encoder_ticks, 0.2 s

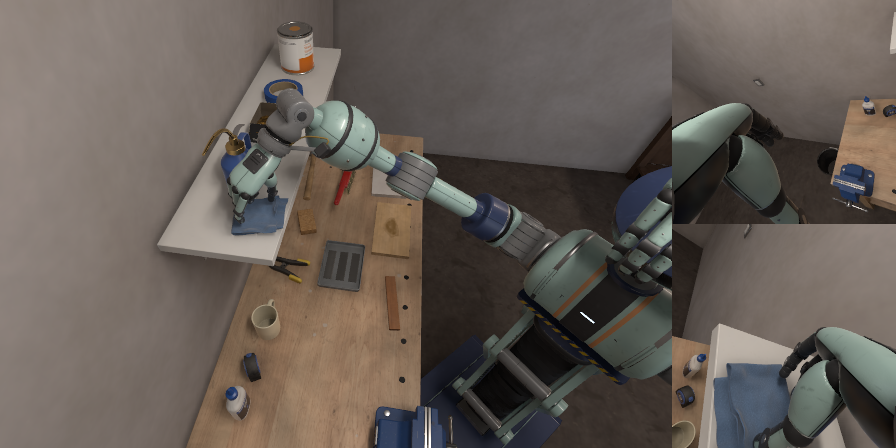R joints 127 41 -75 26 76 -91 -33, 617 -545 584, 10 -21 -97, 97 23 5, 42, tips 19 0 124, 21 81 125, 6 33 91, -10 31 87. L joints 170 -8 -105 31 131 -116 42, 313 -33 790, 0 0 -100, -100 0 0, 96, tips 15 12 123, 21 -106 124, 4 -106 125, -13 -107 122. Torso joints 491. Camera 784 -28 1144, -38 -52 -76, -81 59 0
3494,2509,1200,2346,2910,1013,1672,42,19,0,124,21,81,125,6,33,91,-10,31,87,3987,1957,850,2400,3535,733,2532,96,15,12,123,21,-106,124,4,-106,125,-13,-107,122,491

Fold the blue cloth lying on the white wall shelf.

3505,2525,1193,2357,2890,1012,1711,43,19,0,124,21,81,125,6,33,92,-9,31,87,3986,1954,850,2394,3535,732,2530,96,15,12,123,21,-106,124,4,-106,125,-13,-107,122,491
